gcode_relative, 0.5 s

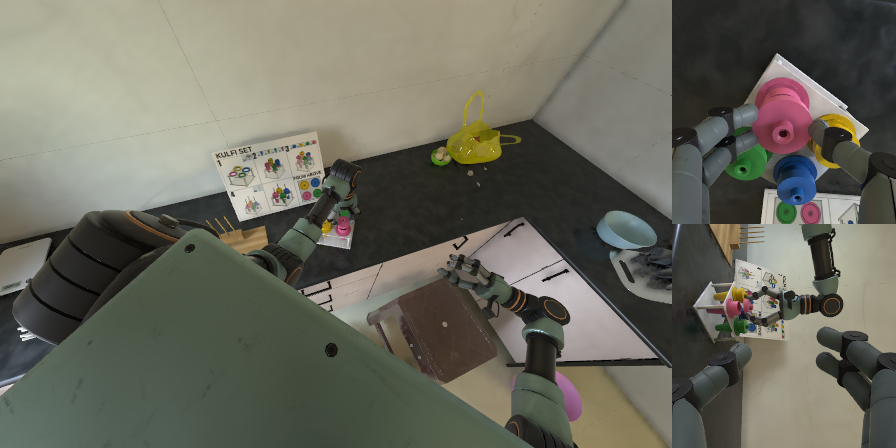R 479 -103 251, 0 100 0, 0 0 100, 52, tips 0 -35 146, 12 34 147, -12 34 147. L 517 257 149, -1 -1 -100, -81 59 0, 39, tips 0 28 145, 12 -28 146, -12 -28 146. Base. Head 32 57. Camera 114 37 837, 46 29 -84, 53 -85 0

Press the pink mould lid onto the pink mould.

T1 G91 G1 X0.0 Y0.0 Z0.0 A0.0 B0.0 C0.0 S52.9
T2 G91 G1 X0.6 Y0.6 Z-12.9 A-0.4 B0.9 C0.0 S24.5
